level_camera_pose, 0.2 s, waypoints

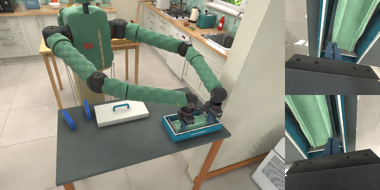R 281 811 751, 0 100 0, 33 0 -94, 4. L 459 809 816, 0 100 0, -32 -1 95, 5. Base. Camera 876, 3 61 79, 100 -4 0
R570703438500600500533500406004 L615702454500600500468499595005 B500500500

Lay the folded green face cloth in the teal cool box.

R571706437500600499533499406001 L615706453500600500467500595003
